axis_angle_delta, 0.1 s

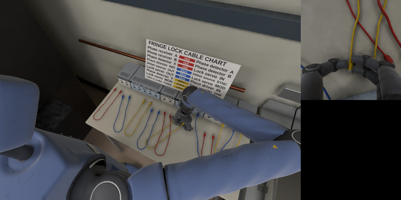R 588 -297 2, 0 0 -100, 37 93 0, 9, tips 0 -18 158, 15 11 160, -15 15 160. Base. Camera 135 -369 1001, 45 31 -84, 47 -88 -7

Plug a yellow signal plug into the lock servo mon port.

position: -0.1 0.0 -0.1; rotation: -0.59 0.78 0.23 0.1; gripper: 0.0; thumb: 0.0 1.2 -0.6; index: 0.0 -0.7 -0.5; middle: 0.0 -1.0 -0.5
base: 0.0 0.0 0.0
